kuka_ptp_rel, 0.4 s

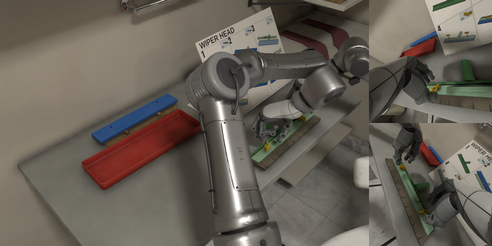R joints 65 56 -32 106 94 -84 -4, 644 -181 70, -1 0 -100, 42 91 0, 34, tips 15 26 134, 25 76 135, 7 76 135, -11 43 71. L joints 124 29 -99 87 -79 100 -46, 543 -18 75, 0 0 -100, -50 -87 0, 33, tips 15 -26 134, 26 -75 136, 7 -75 135, -11 -44 71. Torso joints 444. Base. Camera -143 410 752, 76 -18 -63, -25 -97 -2

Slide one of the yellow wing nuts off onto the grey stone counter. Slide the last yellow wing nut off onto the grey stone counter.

R: PTP_REL {A1 -0.55, A2 -0.04, A3 -0.12, A4 0.26, A5 -0.36, A6 0.38, A7 -0.12}
R: GRIP(33.8)
L: PTP_REL {A1 0.18, A2 -0.20, A3 -2.09, A4 0.32, A5 1.74, A6 -0.80, A7 3.06}
SET_torso({t1 1.2})
